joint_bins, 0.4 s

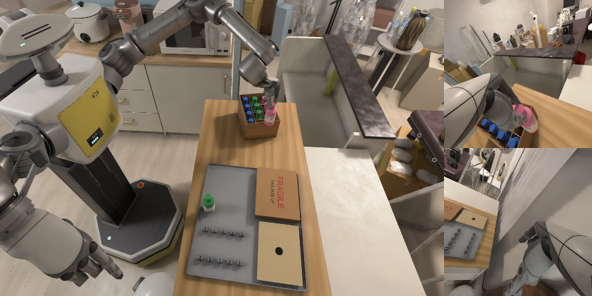R joints 82 107 -47 110 -84 86 -140, 474 -407 430, 0 0 -100, 98 -20 0, 71, tips 9 -10 133, 17 108 136, 6 47 81, -11 43 72. L joints 110 63 -110 85 -101 78 -63, 710 337 244, 19 -7 -98, -34 -94 0, 10, tips 16 -32 134, 16 -68 136, 7 -48 68, -11 -47 60. Torso joints 735. Base. Camera 737 -447 900, -19 59 -78, 95 30 0

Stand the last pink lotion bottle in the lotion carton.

128 128 128 128 128 128 128 177 128 128 128 128 128 128 128 128 128 128 128 128 121 141 128 114 125 116 104 0 128 128 128 128 128 128 128 128 128 128 128 128 128 128 128 128
